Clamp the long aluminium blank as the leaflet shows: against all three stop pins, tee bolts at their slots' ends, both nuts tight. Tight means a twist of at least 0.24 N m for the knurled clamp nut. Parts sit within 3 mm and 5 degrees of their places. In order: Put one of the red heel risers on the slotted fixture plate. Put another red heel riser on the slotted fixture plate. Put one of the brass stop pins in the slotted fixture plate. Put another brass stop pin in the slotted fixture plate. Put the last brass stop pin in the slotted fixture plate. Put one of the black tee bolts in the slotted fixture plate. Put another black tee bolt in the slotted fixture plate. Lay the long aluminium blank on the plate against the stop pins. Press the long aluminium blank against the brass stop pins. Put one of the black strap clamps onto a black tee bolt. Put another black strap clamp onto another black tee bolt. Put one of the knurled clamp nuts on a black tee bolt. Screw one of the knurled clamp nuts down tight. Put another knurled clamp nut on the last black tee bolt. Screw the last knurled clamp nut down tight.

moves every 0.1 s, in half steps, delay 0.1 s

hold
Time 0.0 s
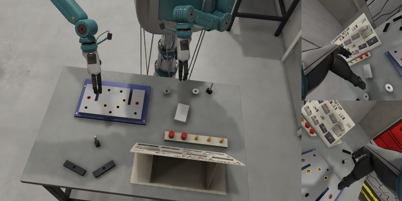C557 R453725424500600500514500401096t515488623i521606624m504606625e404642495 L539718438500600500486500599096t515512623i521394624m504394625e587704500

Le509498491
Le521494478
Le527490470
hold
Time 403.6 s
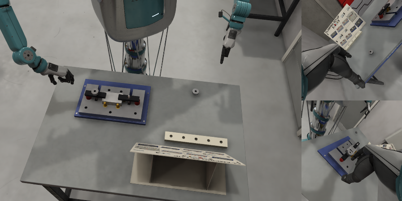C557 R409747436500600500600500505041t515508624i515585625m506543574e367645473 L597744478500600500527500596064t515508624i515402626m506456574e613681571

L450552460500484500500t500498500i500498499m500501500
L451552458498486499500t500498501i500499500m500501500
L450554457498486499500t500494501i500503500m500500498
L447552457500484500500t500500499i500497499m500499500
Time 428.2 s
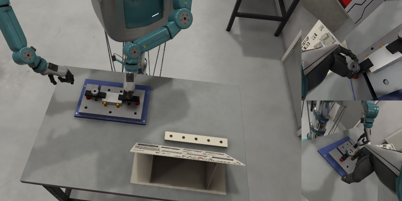C557 R409747436500600500600500505041t515508624i515585625m506543574e367645473 L483765432500600500500500600012t497474625i532439626m507455570e542705500

Lt504505500i496494500
Lt513508500i488492500
Lt518508500i483493500
Lt515504499i486497500
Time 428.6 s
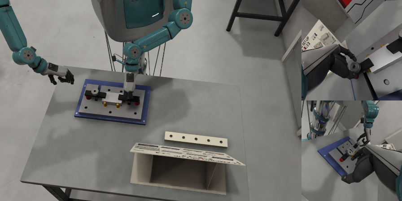C557 R409747436500600500600500505041t515508624i515585625m506543574e367645473 L484765432500600500500500600025t512482625i519429626m507455570e543705500

Lt509497499i493503499
Lt503491499i499509499
Lt501488498i502512498
Lt498490498i502511498
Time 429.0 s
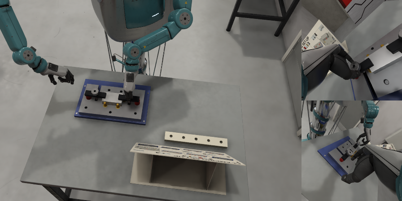C557 R409747436500600500600500505041t515508624i515585625m506543574e367645473 L484765432500600500500500600019t517479625i515433626m507456570e543705500

Lt497490499
Lt496490499i503510498
Lt495489499i505510498
Lt494488498i506511497
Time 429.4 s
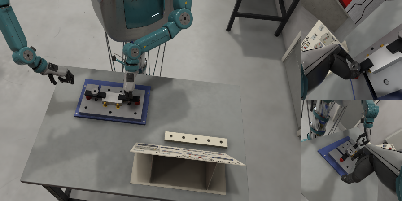C557 R409747436500600500600500505041t515508624i515585625m506543574e367645473 L484765432500600500500500600019t513479625i518434626m507455570e543705500

Lt494487498i506512497
Lt495486498i505513497
Lt497485499
Lt499486499i500512497
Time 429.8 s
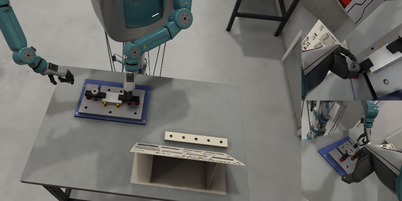C557 R409747436500600500600500505041t515508624i515585625m506543574e367645473 L484765432500600500500500600013t502475624i529438626m507455570e543705500

Lt496497500i503502500
Lt495500500i504499500
Lt496502500i503497500
Lt501504500i499495500
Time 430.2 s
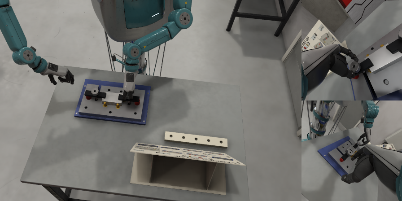C557 R409747436500600500600500505041t515508624i515585625m506543574e367645473 L484765432500600500500500600013t496474625i533438626m507455570e543705500

Lt510507500i492492500
Lt517508500i485492500
Lt517506500i484495500
Lt511500500i490501500
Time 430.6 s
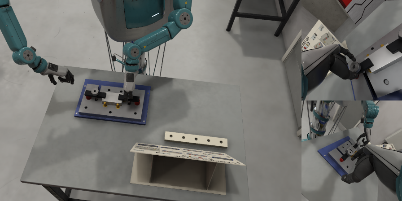C557 R409747436500600500600500505041t515508624i515585625m506543574e367645473 L484765432500600500500500600025t514483625i517429626m507455570e543705500

Lt505494499i496507499
Lt502488498i501512498
Lt499489498i502511498
Lt498490498i502510498
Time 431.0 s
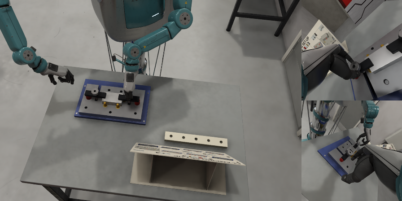C557 R409747436500600500600500505041t515508624i515585625m506543574e367645473 L484765432500600500500500600020t517479624i515433625m507456570e543705500

L500500500t496490499i502510498
Lt495489499i504510498
Lt494488499i505511498
Lt494487498i506512497
